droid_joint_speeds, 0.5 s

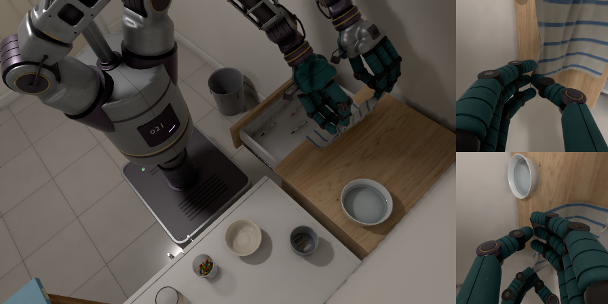R joints -67 73 -13 90 -80 36 -49, 625 434 328, 72 4 -69, -69 1 -72, 0, tips 0 -12 230, 37 9 233, 0 17 235, -37 9 233. L joints 100 52 67 116 62 -15 -139, 636 630 329, 72 0 -69, -69 0 -72, 0, tips 0 12 233, 37 -3 232, 0 -15 236, -37 -1 233. Torso joints 179. Camera 925 -134 1220, -46 22 -86, 65 74 -15

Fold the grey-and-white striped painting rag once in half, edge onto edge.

[0.10, 0.19, -0.05, -0.18, -0.07, -0.08, 0.03, 1.00, 0.000, 0.000, 0.000, 0.000, 0.000, 0.000, 0.000, 0.000, 0.000, 0.000, 0.000, 0.000, -0.17, 0.25, -0.07, -0.18, -0.14, -0.10, 0.00, 1.00, 0.000, 0.000, 0.000, 0.000, 0.000, 0.000, 0.000, 0.000, 0.000, 0.000, 0.000, 0.000, 0.003]
